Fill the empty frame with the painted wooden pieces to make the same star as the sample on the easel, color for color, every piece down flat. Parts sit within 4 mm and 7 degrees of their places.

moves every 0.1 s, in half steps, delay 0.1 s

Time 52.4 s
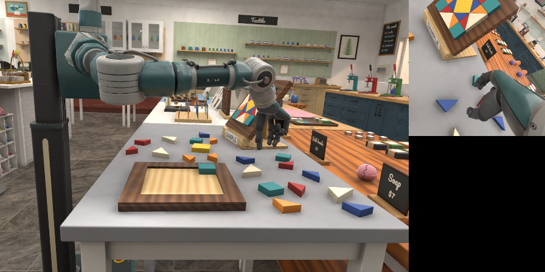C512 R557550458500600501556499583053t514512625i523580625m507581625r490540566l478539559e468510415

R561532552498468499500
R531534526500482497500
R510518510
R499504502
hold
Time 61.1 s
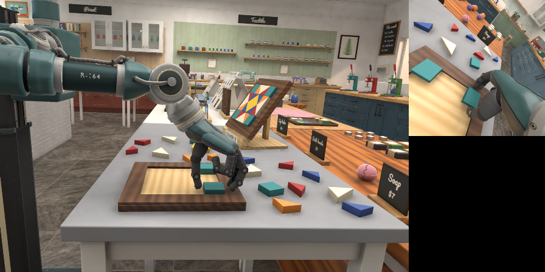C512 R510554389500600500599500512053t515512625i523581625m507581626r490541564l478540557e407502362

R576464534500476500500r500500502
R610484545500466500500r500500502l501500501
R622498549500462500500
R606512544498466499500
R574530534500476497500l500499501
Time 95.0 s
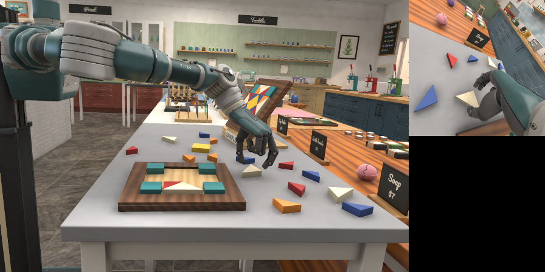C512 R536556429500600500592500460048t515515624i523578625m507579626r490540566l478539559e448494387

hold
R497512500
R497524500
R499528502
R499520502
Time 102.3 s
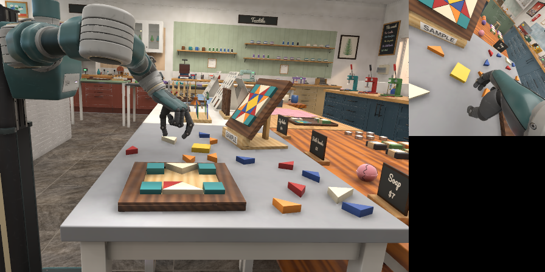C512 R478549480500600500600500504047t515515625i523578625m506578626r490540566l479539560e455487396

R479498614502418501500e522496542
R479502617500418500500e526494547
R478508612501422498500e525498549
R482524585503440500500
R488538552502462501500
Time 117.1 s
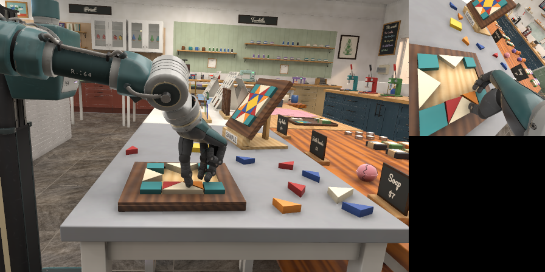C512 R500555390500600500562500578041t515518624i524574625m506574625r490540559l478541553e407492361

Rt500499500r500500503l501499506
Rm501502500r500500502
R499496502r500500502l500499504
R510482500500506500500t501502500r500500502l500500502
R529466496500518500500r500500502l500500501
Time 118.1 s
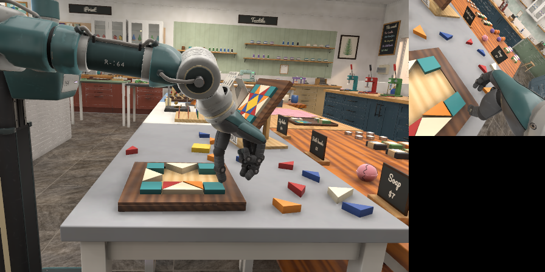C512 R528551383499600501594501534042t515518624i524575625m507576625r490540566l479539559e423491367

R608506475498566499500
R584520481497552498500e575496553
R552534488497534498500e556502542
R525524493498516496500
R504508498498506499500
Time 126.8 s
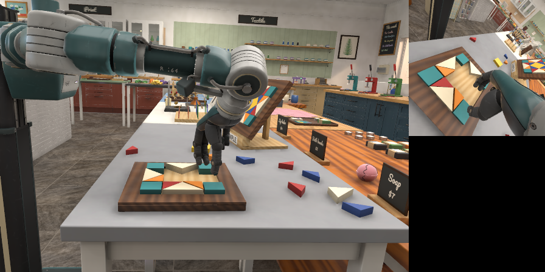C512 R506549397500600501462499593047t515516624i524578625m506578626r490540566l479539560e438492378

B508487511
B513478518
B518471524
B522465529
B525461533
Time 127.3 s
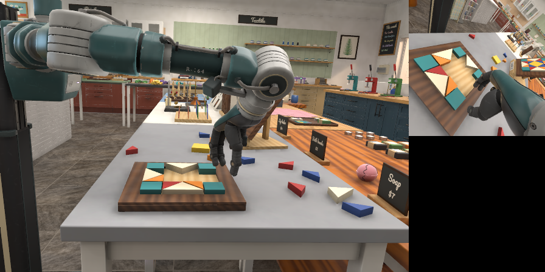C512 R520549396500600501456499590047t515516624i524578625m506578626r490540566l479539560e454492372

B528457536
B530454538
B531452539
B531452540
R496498502 B530453539
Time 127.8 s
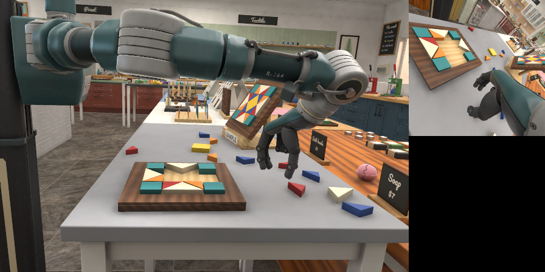C512 R548549396500600501444499583047t515516624i524578625m506578626r490540566l479539560e486492363

B529456538
B527459535
B524463531
B519468526
B515475520
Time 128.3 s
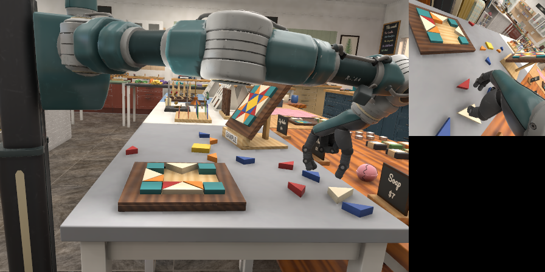C512 R573549399500600500434499576047t515516624i524578625m506578626r490540566l479539560e515492359

B511482515
B507490509
hold
hold
hold
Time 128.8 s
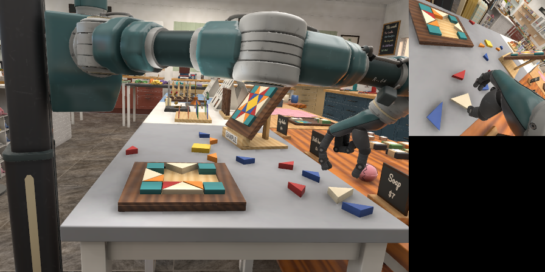C512 R578549401500600500432500574047t515516624i524578625m506578626r490540566l479539560e522492359

hold
hold
hold
hold
hold
R498522496
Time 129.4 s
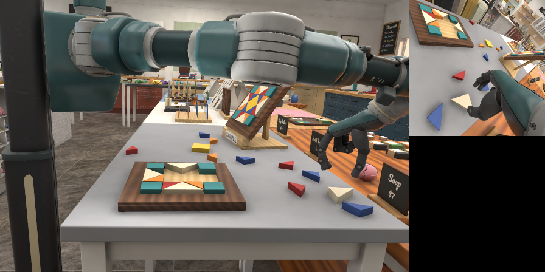C512 R578549401500600500432499574047t515516624i524578625m506578626r490540566l479539560e522492359

R500544490
R499550492
R497540498
R496528502
R496520502
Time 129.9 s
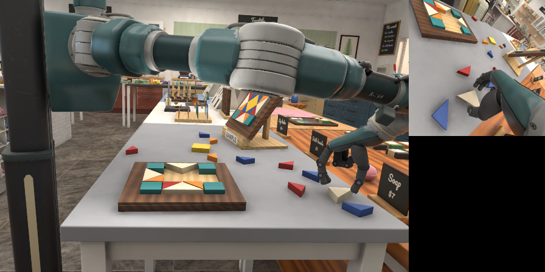C512 R579559399500600500432499574047t515516624i524578625m506578626r490540566l479539560e523497360

hold
R497502500
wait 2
Rt500503500i500497500m500497500
Rt500509500i500491500m500491500
Rt500512500i500488500m500488500
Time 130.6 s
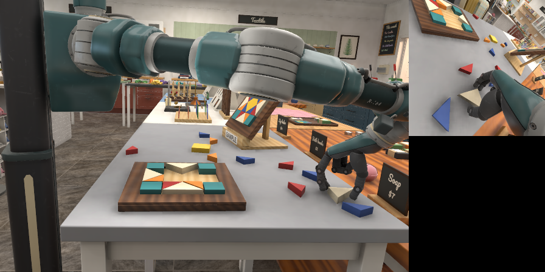C512 R579561399500600500432499574041t515519625i524575626m506574626r490540566l479539560e523497360

Rt500508500m500492500
Rt501504499i499499499m500498499l500500499
Rt501508498i499498499m500498498r500500497l500500498
R496494499t501512497i499497499m500497498l501500497
R494474501t501510497i499495499m500496498r500500497
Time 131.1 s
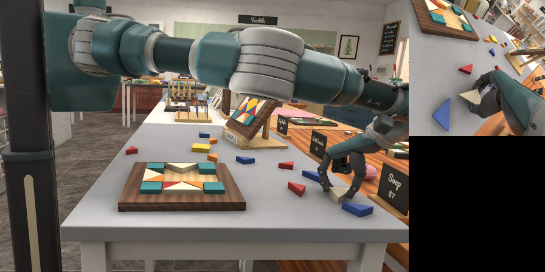C512 R579561399500600500432499574031t515524624i524570625m506569625r490540564l479539558e523497360

R489450502498498499500t501511498i499493499m500493498r500500497l501501497
R463444504498484499500r500500497e486474475
R432454504500470500500t500510498r500500497l500500498e480474462
R401470502500456500500m500495499r500500497l500500498
R381484503500448500500
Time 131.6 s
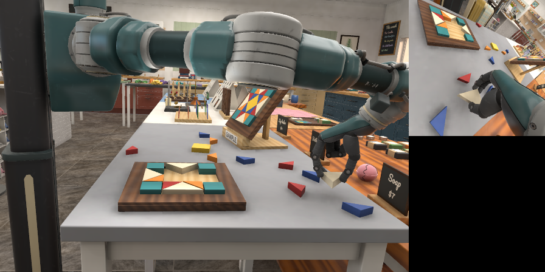C512 R570551400500600500422500563030t515524624i524569625m506569625r490540560l479539555e518492352

R375492505500442500500r500501497l500501498
R376494506500442503500
R378496507500442503500
R378498507499442502500r499501499l500501499e478496475
R376498506499442502500e482494480
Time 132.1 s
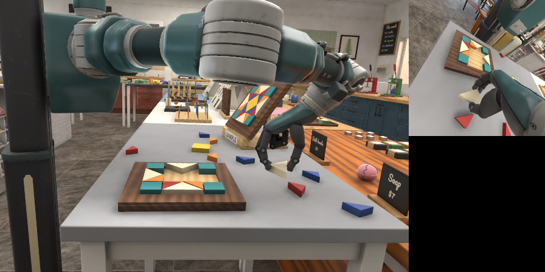C512 R538549401501600500401501517030t514524624i524569626m506569625r490541557l479540552e509492342

R376498506500442503500e484496484
R377502505500442503500r500502499l500501499
R384504502499446502500
R411508502499460502500
R443512502500474503500
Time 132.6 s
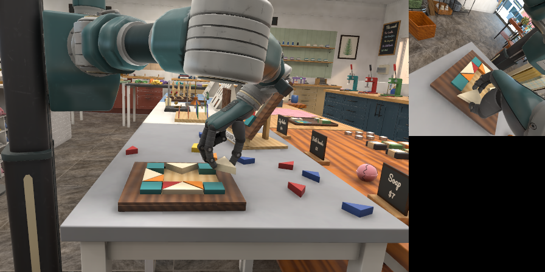C512 R508549403501600500405501468030t514524624i524569626m506569625r490543556l478542551e507492339

R472510502
R489504502499496502500
hold
hold
R497498500502500501500
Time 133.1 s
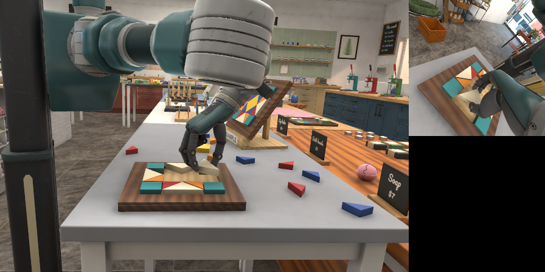C512 R503551403500600500408500460030t514524624i524569626m506569625r490543556l478542551e507492340

hold
R497504500500500500500
R498512503
R498522503
R499532502
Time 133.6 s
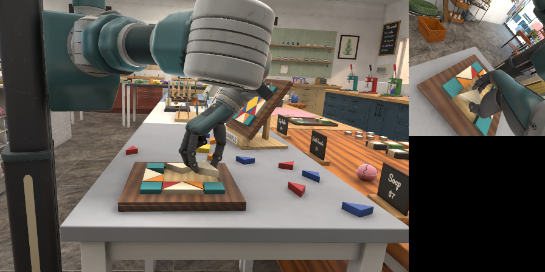C512 R503552403500600500408500460030t514524624i524569626m506569625r490543556l478542551e508493340

R503528502500512500500
R513514509500532500500
R519502511501542498500
R518500510501538498500
R510500507500526500500
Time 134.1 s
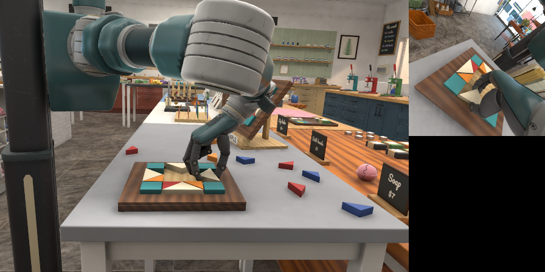C512 R507557405500600500401500484030t514524624i524569626m506569625r490543556l478542551e506494338

hold
hold
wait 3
R499500502
hold
R497502500
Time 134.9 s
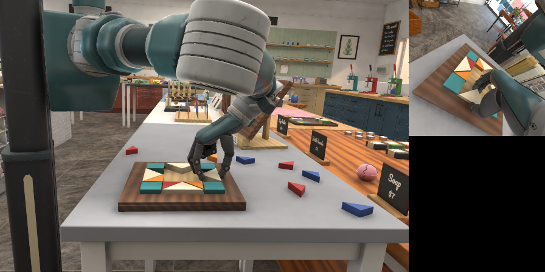C512 R508557405500600500401500489029t514525624i524570626m506569625r490543556l478542551e505494338

hold
hold
Rt500505499i500497499m500497499
Rt500501500i500500501m500499500
R499500502t500499500i500501500m500501500
Rt500498500i500502500m500502500
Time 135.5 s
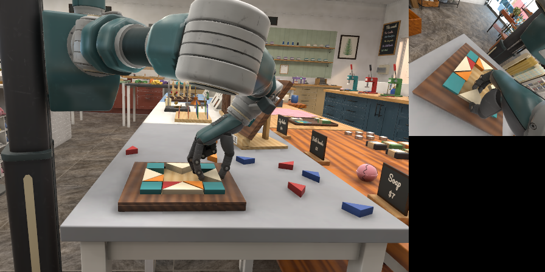C512 R508557405500600500401500489031t514524624i524571626m506570626r490543556l478542551e505494338

Rt500497500i500502499m500502500
Rt500496500i500503500m500503500
Rt500492500i499506499m500507499r500498504l500499503
Rt501491500i499504500m500505499r500499503
Rt501492501m500503500r500498507l501498506
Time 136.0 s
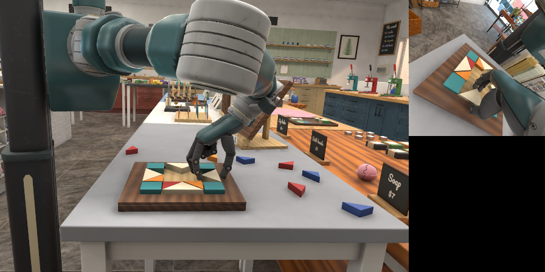C512 R508557405500600500401500489044t515518624i524577625m506577625r490542559l478541553e506494338

Rt501494500r500500504l500499503
R493488503r500500504l500500503
R491468506500498500500t500498500r500500502l500500502
R473458525500490500500t500503500r500500502e515486513
R445464554498480499500t500504500e540490540
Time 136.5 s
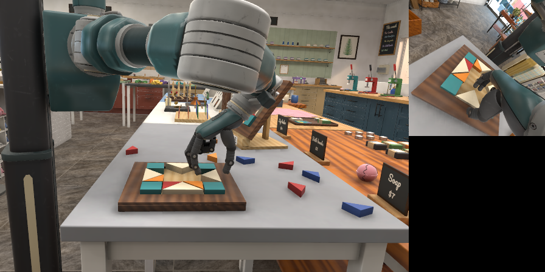C512 R506552407500600501401500486049t515513624i524577626m506577626r490541564l478540558e507493339

R421478579498472499500r500500502l501500501e564492569
R408490590500466500500r500499501
R404498592500464500500r500499501
R404500592502464501500l500499501
R404498592502464501500e563508661
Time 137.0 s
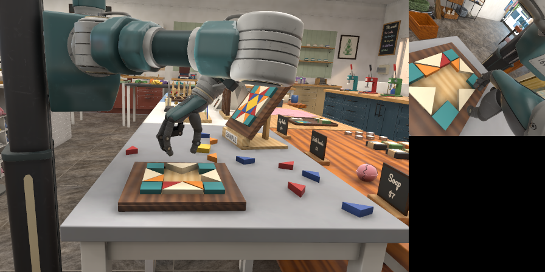C512 R484549429501600499409500458046t515516624i524577626m506577626r490540566l479540559e526493368

R404498592502464501500e546508678
R404500592502464501500e526508686
R404502592502464501500e503514688
R404504592502464501500e478516689
R404510592502464501500e461516678
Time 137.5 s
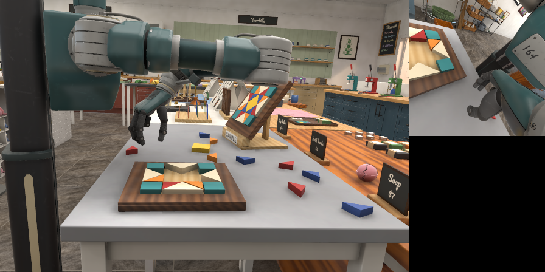C512 R460549453501600500428500431046t515516624i524577626m506577626r490540566l478539560e531495417

R419522575502470501500e451520644
R442534552502480501500e460524592
R469534527502488501500
R488520511
hold
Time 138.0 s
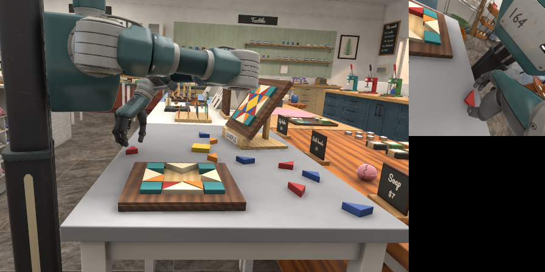C512 R448556465500600500441500419046t515516624i524577626m506577626r490540566l478539560e523500440

hold
R498514499t500502500i500499500m500499500
R498526499t500504500i500498500m500498499
R498528499t500502500i500499500m500499500
R498520499t500503500i500498500m500498500
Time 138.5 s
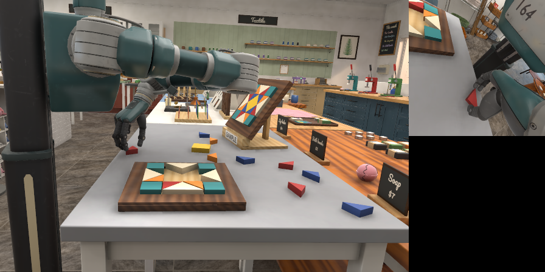C512 R448560465500600501441500419042t516519624i524576626m506576625r490540566l478539560e523503440

R497510498t499499500i501500500m501500500
Ri501500500
Ri500501500m500501500
hold
Rt500502500i499497500m500497500
Rt500508500i500491500m500492500
Rt500512500i500488500m500488500
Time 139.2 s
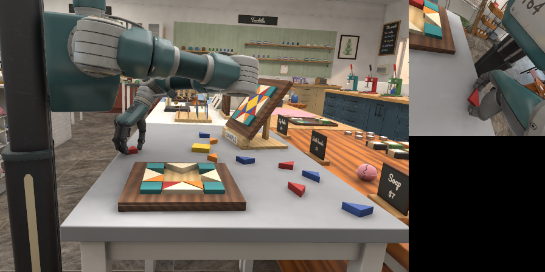C512 R448561465500600501441500419040t515519624i524574626m506574625r490540566l478539560e523503440

Rt500511500i500489500m500489500
Rt500498500i500494500m500495500
Rt500501499i499498499m500498499
Rt501507498i499497498m500497498r500500499l501500499
Rt501512497i499497498m500497498r500500497l501500497
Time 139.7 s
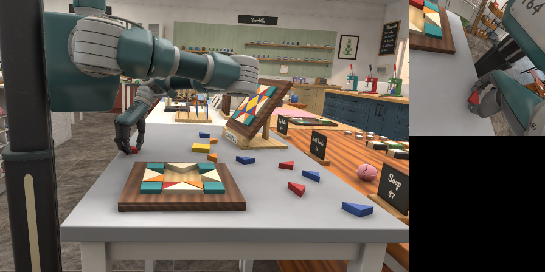C512 R448561465500600501441501419027t515522624i524564626m506566626r490540566l478539560e523503440

R497496500t501511498i499495499m500496498
R498474499r500500497l501500497
R505450493500502500500r500500497l501500497
R526442469500510500500e527462451
R552452443500518500500r500500497l500500498e542464405
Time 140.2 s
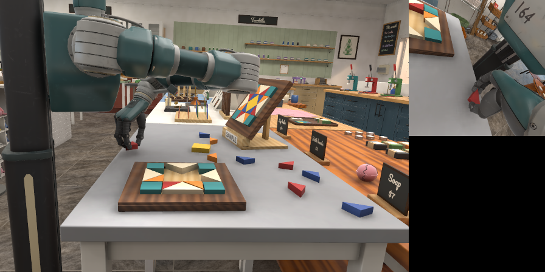C512 R449554464500600501440501420025t515525624i524564625m506566625r490540561l479539555e525499436

R573472419500524500500t501508499i499496499m500496499r500500497l500501498e549478356
R584488407497528500500t501509499m500495499e542488324
R587498402497530500500t501508499m500496499r500501498e522486311
R586500404498530499500l500501499e498490306
R588498408498530499500t501509498m500495498e475492305
